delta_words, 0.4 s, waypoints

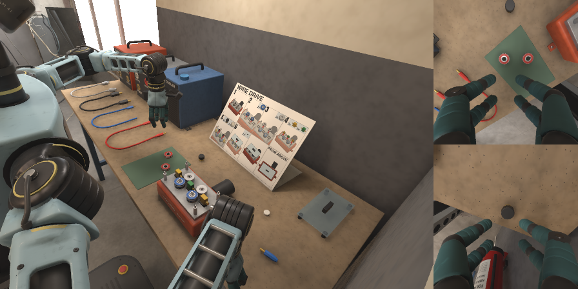R 34 565 226, -6 99 -13, 91 1 -42, 39, tips 19 -28 131, 19 28 131, -19 28 131, -19 -28 131. L -196 454 766, 0 100 0, 1 0 -100, 28, tips 19 22 131, 19 -22 131, -19 -21 131, -19 22 131. Base. Camera 1456, 3 58 81, 100 -6 0

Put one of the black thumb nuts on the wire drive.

R right 3 down 12 near 4 ccw 2 close 1i500500500m500500500r500500500 L right 0 open 1t500500500i500499500m500500499r500499500 B500500500
